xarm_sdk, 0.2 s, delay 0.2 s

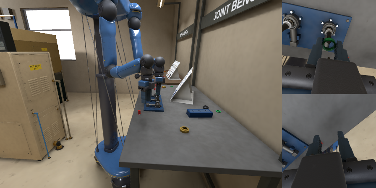R 364 -318 147, 0 0 -100, -34 -94 0, 38. L 387 -86 128, 0 0 -100, 26 -97 0, 29. Base. Camera 568 -1009 424, -31 90 -31, 95 33 0
right.set_servo_cartesian([364.2, -318.0, 147.5, 179.9, 0.1, -20.2])
right.set_gripper_position(342)
left.set_servo_cartesian([386.9, -86.1, 128.5, -179.9, 0.1, 15.2])
left.set_gripper_position(266)
base.move(0.0, 0.0, 0.0)

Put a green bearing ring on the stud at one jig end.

right.set_servo_cartesian([364.1, -317.6, 147.6, 179.9, 0.1, -20.2])
left.set_servo_cartesian([386.9, -85.7, 79.8, -180.0, 0.1, 15.2])
left.set_gripper_position(0)
